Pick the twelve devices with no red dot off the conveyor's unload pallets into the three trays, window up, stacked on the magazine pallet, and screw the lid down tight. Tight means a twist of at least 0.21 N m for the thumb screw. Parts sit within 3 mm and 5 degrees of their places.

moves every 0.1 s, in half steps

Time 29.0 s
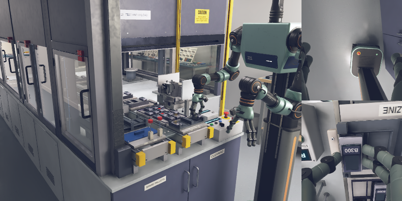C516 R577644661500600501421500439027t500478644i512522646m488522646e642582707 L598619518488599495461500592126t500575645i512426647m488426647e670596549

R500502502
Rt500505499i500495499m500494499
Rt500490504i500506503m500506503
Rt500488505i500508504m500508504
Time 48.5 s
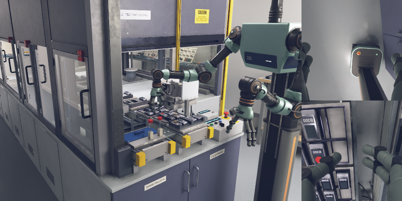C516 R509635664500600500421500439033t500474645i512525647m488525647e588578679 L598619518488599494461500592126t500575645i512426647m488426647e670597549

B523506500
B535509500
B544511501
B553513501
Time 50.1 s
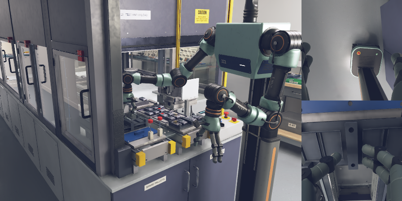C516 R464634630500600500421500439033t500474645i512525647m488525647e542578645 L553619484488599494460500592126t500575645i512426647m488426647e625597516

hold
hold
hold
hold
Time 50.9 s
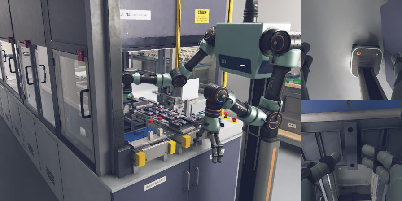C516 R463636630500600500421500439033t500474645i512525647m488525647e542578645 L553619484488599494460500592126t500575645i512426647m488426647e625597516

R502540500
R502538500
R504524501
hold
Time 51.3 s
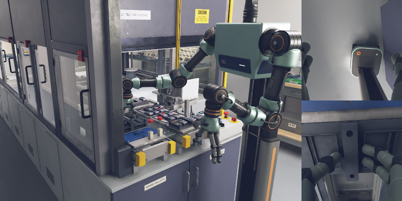C516 R463643630500600500421500439033t500474645i512525647m488525647e542579643 L552619484488599494460500592126t500575645i512426647m488426647e625597516

hold
hold
Rt500503500i500496500m500496500
Rt500511500i500488500m500488500
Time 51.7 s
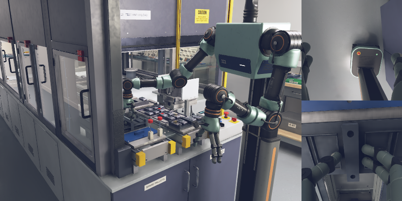C516 R463643630500600500421500439030t500476645i512523647m488523647e542579643 L552619484488599494460500592126t500575645i512426647m488426647e625597516

Ri500489500
Rt500505499i500496499m500496499
Rt500511495i500491496m500492496
Rt500519491i500486493m500486493
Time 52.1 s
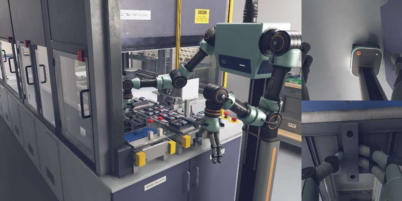C516 R463643630500600500421500439018t500482645i512517646m488517646e542579643 L552619484488599494460500592126t500575645i512426647m488426647e625597516

R502494498t500519491i500485494m500485494
R502484498t500519491i500484494m500485494
R502472498t500519492m500485495
R502464500
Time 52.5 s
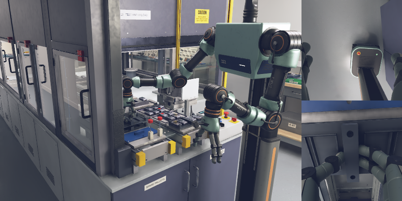C516 R463640630500600500421500439016t500483644i512516646m488516646e542579643 L552619484488599494460500592126t500575645i512426647m488426647e625597516

R502464500
R504476501
hold
hold
hold
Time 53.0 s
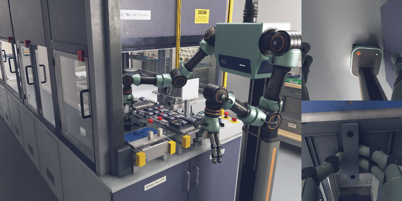C516 R463637630500600500421500439016t500483644i512516646m488516646e542578645 L552619484488599494460500592126t500575645i512426647m488426647e625597516

B497499500
R502496498 B487497500
B473493500
B460489500
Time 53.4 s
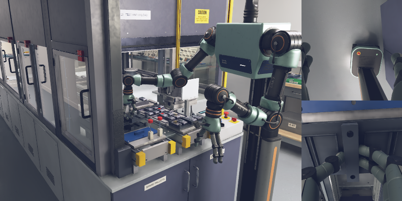C516 R466637632500600501421501439016t500483644i512516646m488516646e547579648 L555620486489599495460500592126t500575645i512426647m488426647e629597519

R514490509498500502500 B449486499
B443484499
B440483499
B443484499
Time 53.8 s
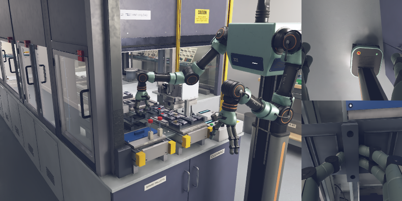C516 R488636649500600500421499439016t500483644i512516646m488516646e566579664 L577619503488599494461500592126t500575645i512426647m488426647e649597534

B448486499
B455488500
B467491500
B480494500
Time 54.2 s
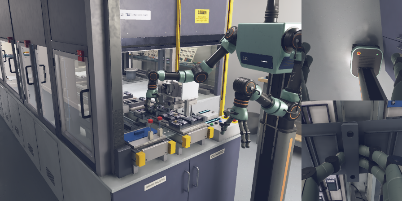C516 R503636661500600499421499439016t500483644i512516646m488516646e581578675 L592619515488599494461501592126t500575645i512426647m488426647e664596546

hold
hold
hold
hold
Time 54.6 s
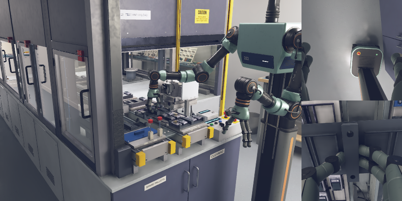C516 R504637662500600500421500439016t500483644i512516646m488516646e582578676 L592620515488599495461500592126t500575645i512426647m488426647e665596547

hold
hold
hold
hold
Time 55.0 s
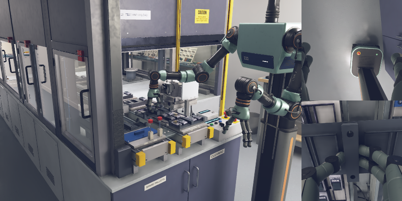C516 R505636662500600500421500439016t500483644i512516646m488516646e583578677 L593619516488599494461500592126t500575645i512426647m488426647e665597547

hold
hold
R527496492
R556496486
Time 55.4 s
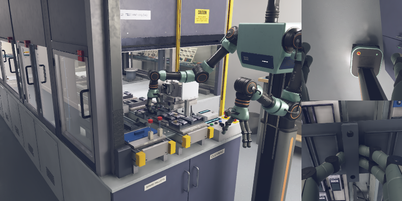C516 R505637661500600500421500439016t500483644i512516646m488516646e584579677 L592620515488599495461500592126t500575645i512426647m488426647e665596547

R584496480
R600496474500500502500
R608496469
R608498467
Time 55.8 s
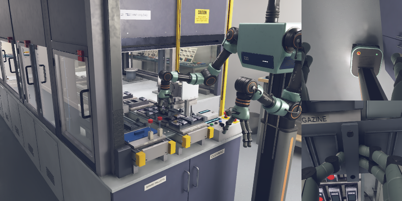C516 R525636657498600500421499439016t500483644i512516646m488516646e600586684 L593619516488599494461500592126t500575645i512426647m488426647e665597547

R604498468
R603500470
R603500472500500500500
R598500473
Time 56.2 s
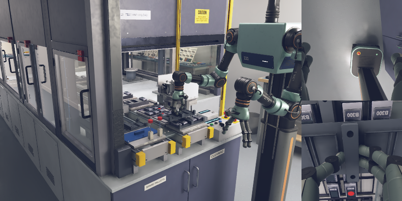C516 R546637650498600500421499439016t500483644i512516646m488516646e617590687 L592619515488599495461500592126t500575645i512426647m488426647e665596547

R581500477
R557502482
R529502490
R511502496
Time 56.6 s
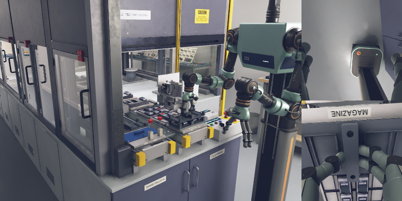C516 R559637647498600500421499439016t500483644i512516646m488516646e628592685 L593619515488599495461500592126t500575645i512426647m488426647e665596547

hold
hold
R502498500
hold
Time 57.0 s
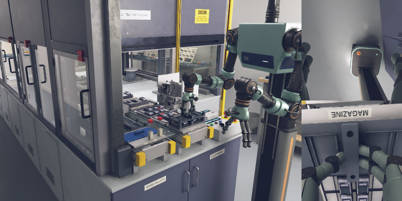C516 R559638646499600500421499439016t500483644i512516646m488516646e628592685 L592619516488599495461500592126t500575645i512426647m488426647e665596547

R502498500
R500504502
R499510504
R502512502
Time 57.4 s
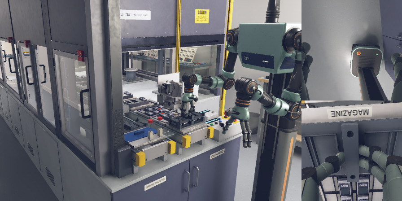C516 R559639647499600500421499439016t500483644i512516646m488516646e628592685 L593619515488599495461500592126t500575645i512426647m488426647e665596547

R502514500502500502500
hold
R504502501
hold
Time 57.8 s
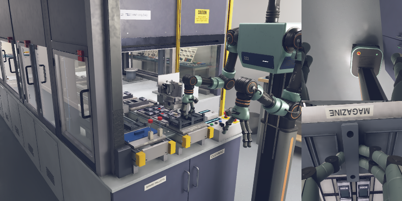C516 R558641647498600501421498439016t500483644i512516646m488516646e629593684 L593619515488599495461500592126t500575645i512426647m488426647e665596547

hold
R502498500t500514494i500489496m500488495
Rt500505498i500496499m500496499
R502496500t500499500i500501500m500501500
Rt500498500i500502500m500502500
R502496500t500497500i500503500m500503500
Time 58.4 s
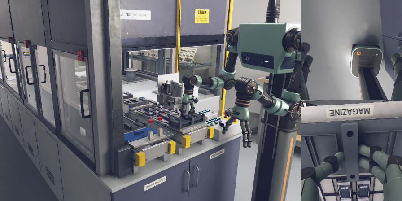C516 R559641647498600501421499439020t500481645i512518646m488518647e629593685 L593619515488599495461500592126t500575645i512426647m488426647e665597547

R502490500t500496500i500504500m500504500
R499470504t500492500i500508500m500508500
R493452515
R473462547
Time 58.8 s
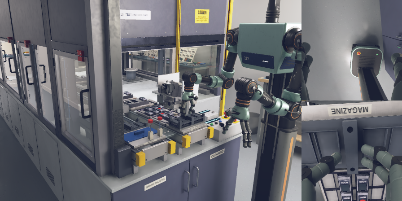C516 R558635648498600501421498439034t500474645i512525646m488525647e626591688 L593619515488599495461500592126t500575645i512426647m488426647e665596547

R455484580500500498500
R445500598t500499501
R444508600
R445516598498500500500
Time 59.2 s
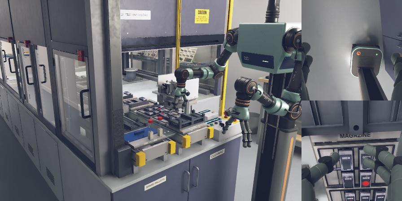C516 R547635667499600501421500439038t500472645i512527646m488527647e615576709 L592619516488599495461500592126t500575645i512426647m488426647e665596547

R448520593
R448526593500500500500
R452532584
R465538562
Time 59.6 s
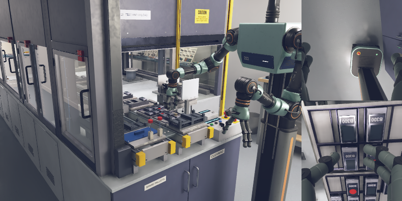C516 R535641686500600500421500439038t500472646i512527646m488527647e608568715 L593619516488599495461500592126t500575645i512426647m488426647e665596547

R481538539
R495522515
hold
R504498499
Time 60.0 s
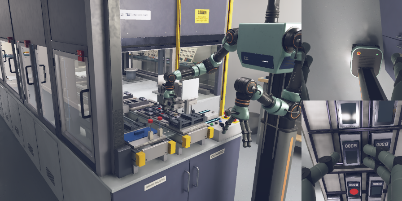C516 R532646691499600500421500439038t500472646i512527646m488527647e607570713 L592619516488599494461500592126t500575645i512426647m488426647e665596547

R504498499
R502500498
R502508498500500498500
R504516501
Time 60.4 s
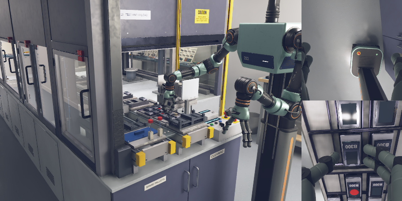C516 R532647691500600500421500439038t500472646i512527646m488527647e607571712 L593619516488599494461500592126t500575645i512426647m488426647e665596547

R504520501
R504520499
R505514497
R502504498
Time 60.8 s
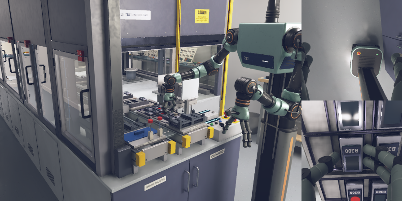C516 R533651692500600501421500439037t500472646i512526646m488526646e608573710 L593619516488599494461500592126t500575645i512426647m488426647e665596547

hold
Ri500501501
Rt500504500
Rt500505500
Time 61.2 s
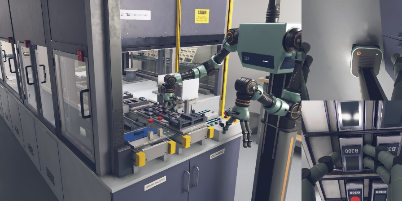C516 R533651692500600501421501439037t500472646i512526647m488526646e608573710 L593619516488599495461500592126t500575645i512426647m488426647e665596547

Rt500505500i500501500
R502504500t500502499i500498500m500499500
Rt500508497i500493498m500494499
Rt500514495i500489497m500489497
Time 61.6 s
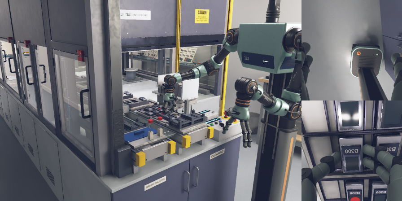C516 R533651692500600500421500439032t500475645i512524646m488524646e608573710 L593619516488599495461500592126t500575645i512426647m488426647e665596547

R502498498t500516495i500488497m500488497
R502478498t500516495i500488497
R505452495
R526438475
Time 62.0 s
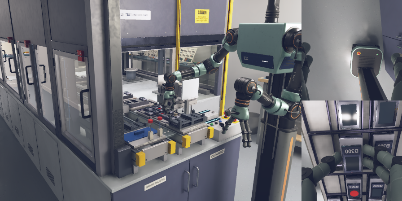C516 R533645691500600501421500439031t500476645i512524646m488524646e608571712 L592619516488599494461501592126t500575645i512426647m488426647e665597547

R550438452
R568446435
R575456431
R583466433
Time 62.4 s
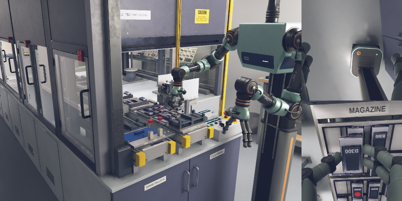C516 R547635677500600501421500439031t500476645i512524646m488524646e612564720 L593619516488599494461500592126t500575645i512426647m488426647e665597547

R588474436
R595482444
R597488450
R598498455
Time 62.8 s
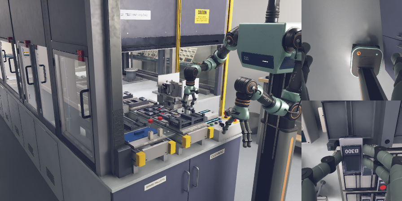C516 R567632666500600501421500439031t500476645i512524646m488524646e620563723 L592619516488599494461500592126t500575645i512426647m488426647e665596547

R591506461
R561524475
R527536488
R509530498
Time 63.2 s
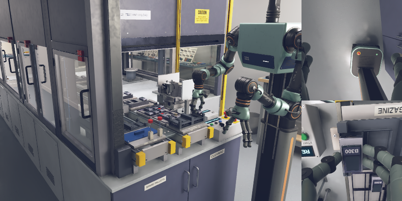C516 R578638661500600500421500439031t500476645i512524646m488524646e634572716 L593619515488599495461500592126t500575645i512426647m488426647e665596547

R502512500
hold
hold
R502498498
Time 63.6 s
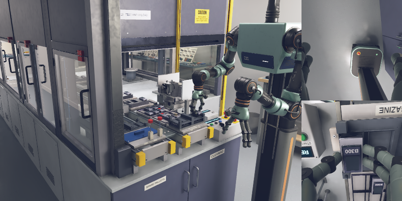C516 R577639662500600501421501439031t500476645i512524646m488524646e636573715 L592619516488599494461500592126t500575645i512426647m488426647e665596547

hold
hold
R502508498
R502518498
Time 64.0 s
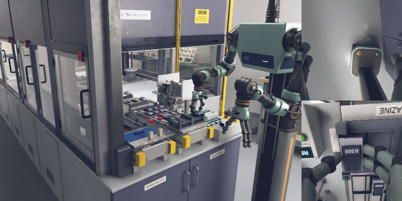C516 R577640661500600500421501439031t500476645i512524646m488524646e636574714 L592619516488599495461500592126t500575645i512426647m488426647e665596547

R504514499498500502500
hold
R504500501500498500500
hold
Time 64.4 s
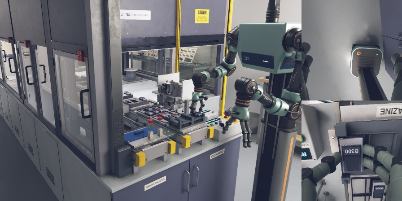C516 R578641661500600500421500438031t500476645i512524646m488524646e638575713 L593619516488599495461500592126t500575645i512426647m488426647e665596547

hold
R502498500t500511497i500490498m500491498
Rt500504499i500497499m500497499
R502496500t500499500i500501500m500501500
R502492500t500498500i500502500m500502500
R502476500t500497500i500503500m500503500
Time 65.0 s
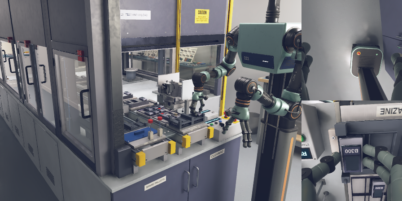C516 R577641661500600500421500438034t500474645i512526646m488526646e637574714 L592619516488599495461500592126t500575645i512426647m488426647e665596547

R500460502t500496500i500504500m500504500
R491460504500488500500t500488500i500512500m500512500
R482472508500474500500t500484500i500515500m500515500
R475486511500466500500
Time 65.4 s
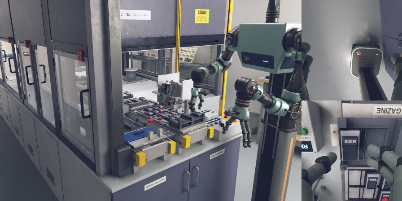C516 R575634662500600500427500431055t500464646i512535647m488535646e630568720 L593619516488599495461500592126t500575645i512426647m488426647e665596547

R472494514500464500500
R472496514500464500500t500497500i500503500
R472498514500462500500
R470498514500462500500i500501500
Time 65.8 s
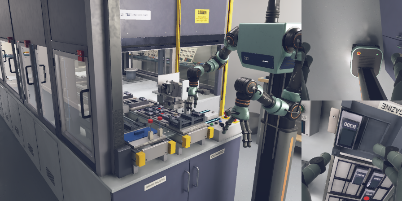C516 R569633665500600500448500414069t500457646i512542647m488542646e623564722 L592619516488599494461500592126t500575645i512426647m488426647e665596547

R470500514500464500500
R470500514500462502500
R472500514500464502500
R472500514500464500500
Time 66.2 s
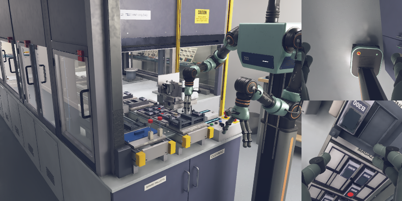C516 R562634669500600500473500404069t500456646i512543647m488542646e619563723 L592619516488599494461500592126t500575645i512426647m488426647e665596547

R470500514500462500500
R473502512500462500500
R472502514500462500500
R472504514500464500500
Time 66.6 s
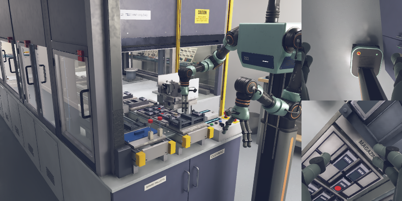C516 R555634672501600499501499400069t500456646i512543647m488542646e616564721 L592619516488599494461500592126t500575645i512426647m488426647e665596547

R472506514500464502500
R473510512500462502500
R475512511502462500500
R477516509502462500500
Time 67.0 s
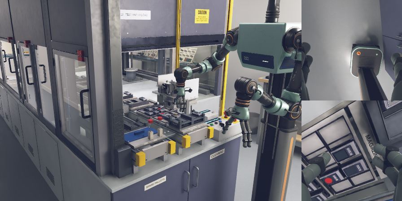C516 R549637674501600500528499404069t500456646i512543647m488542646e615567718 L592619516488599494461500592126t500575645i512426647m488426647e665596547

R481520510500464500500
R484524509500464502500
R484526507500464502500
R488528506502468502500
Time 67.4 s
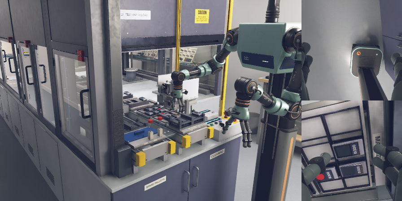C516 R545642676501600499552499415069t500456646i512543647m488542646e614572714 L592619516488599494461500592126t500575645i512426647m488426647e665596547

R495526503502476500500
R500514500500488500500
R502504498
hold
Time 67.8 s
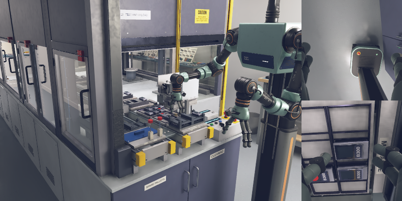C516 R544646677501600500561499421069t500456646i512543647m488542646e614575711 L592619516488599495461500592126t500575645i512426647m488426647e665596547

hold
R502518500
R502534500502500502500
R502526498
